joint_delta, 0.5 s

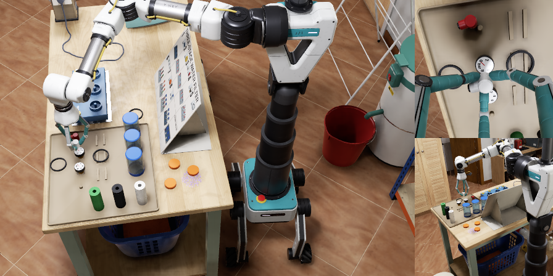R joints 85 116 -102 96 90 -73 -79, 171 -782 952, 0 0 -100, 52 85 0, 15, tips 0 -13 198, 13 8 199, -12 8 199. Torso joints 454. Base. Camera 1321 -378 2414, -62 4 -78, 5 100 1

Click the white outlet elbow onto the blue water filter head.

R495652496500518499343485t500516494i476486490m524486489 B500500500
